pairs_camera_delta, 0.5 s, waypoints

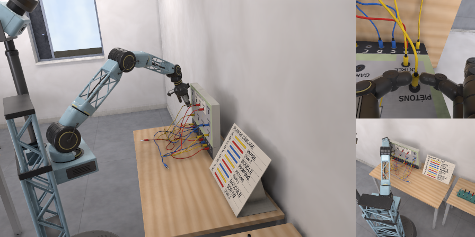R 68 -99 2073, 36 79 50, -23 -44 87, 12, tips 0 -18 159, 30 104 173, 0 17 161, -30 100 174. Base. Camera 888, -7 -93 -37

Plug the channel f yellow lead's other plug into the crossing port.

position x=-7 y=+7 z=+4 rotation rx=+0.8 ry=+3.2 rz=-1.4 grip=-12 thumb thumb_x=+0 thumb_y=+9 thumb_z=-4 index index_x=+0 index_y=+18 index_z=-13 middle middle_x=+0 middle_y=-15 middle_z=-7 ring ring_x=+0 ring_y=+20 ring_z=-14 | base forward=+0 left=+0 turn_left=+0.0
